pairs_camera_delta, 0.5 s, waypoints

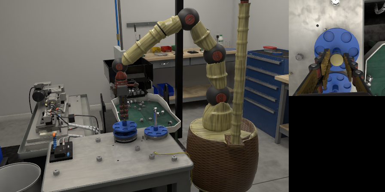R -115 104 1474, 4 95 31, -21 -29 93, 31. Base. Camera 690, -4 -95 -31

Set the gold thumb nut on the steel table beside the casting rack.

position x=+0 y=+0 z=+0 grip=-31 | base forward=+0 left=+0 turn_left=+0.0
